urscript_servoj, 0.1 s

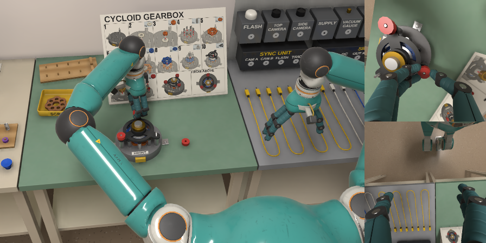R joints 139 66 -47 117 131 -115 7, 346 -136 205, 0 0 -100, 0 100 0, 126, tips 0 -75 146, 12 74 147, -12 74 147. L joints 146 75 -100 82 -66 94 56, 581 277 90, -3 -1 -100, 93 36 -3, 16, tips 0 17 145, 12 -16 147, -12 -16 146. Torso joints 280. Base. Camera -420 301 1081, 68 -12 -72, -13 -99 4
servoj([2.4202, 1.1591, -0.8242, 2.0430, 2.2842, -2.0103, 0.1147]) # right
rq_move(0) # right
set_thumb([0.000, -0.075, 0.146]) # right
set_index([0.012, 0.074, 0.147]) # right
set_middle([-0.012, 0.074, 0.147]) # right
servoj([2.5467, 1.3011, -1.7486, 1.4242, -1.1459, 1.6393, 0.9858]) # left
rq_move(223) # left
set_thumb([0.000, 0.017, 0.145]) # left
set_index([0.012, -0.016, 0.147]) # left
set_middle([-0.012, -0.016, 0.146]) # left
set_torso([0.280])
set_base([0.000, 0.000, 0.0000])

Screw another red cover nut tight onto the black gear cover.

servoj([2.4220, 1.1594, -0.8238, 2.0420, 2.2855, -2.0115, 0.1151]) # right
servoj([2.5212, 1.2903, -1.7034, 1.4202, -1.1736, 1.6704, 0.4961]) # left
rq_move(253) # left
set_thumb([0.000, 0.002, 0.139]) # left
set_index([0.012, -0.003, 0.142]) # left
set_middle([-0.012, -0.004, 0.142]) # left
set_base([0.000, 0.000, -0.0005])
